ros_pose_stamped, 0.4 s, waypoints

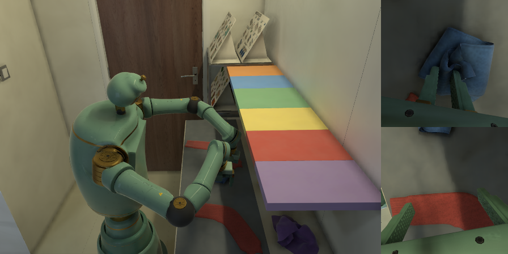R 479 -104 974, 2 25 -97, 100 -4 1, 100. L 529 95 887, -13 3 -99, -96 23 13, 20. Base. Camera 401 -1029 1767, -3 87 -49, 100 1 -3
right_pose: {position: {x: 0.4788, y: -0.1039, z: 0.9736}, orientation: {x: -0.716, y: -0.686, z: -0.094, w: 0.086}}
right_gripper: {position: 0.0999}
left_pose: {position: {x: 0.5290, y: 0.0952, z: 0.8866}, orientation: {x: 0.618, y: -0.784, z: -0.051, w: 0.043}}
left_gripper: {position: 0.0198}
base: {forward: 0.0000, left: 0.0000, turn_left: 0.000}

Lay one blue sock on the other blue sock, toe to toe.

right_pose: {position: {x: 0.4790, y: -0.1038, z: 0.9736}, orientation: {x: -0.716, y: -0.686, z: -0.094, w: 0.086}}
left_pose: {position: {x: 0.5541, y: 0.0901, z: 0.8873}, orientation: {x: 0.619, y: -0.785, z: -0.010, w: 0.008}}
left_gripper: {position: 0.0462}
base: {forward: 0.0000, left: -0.0001, turn_left: 0.000}
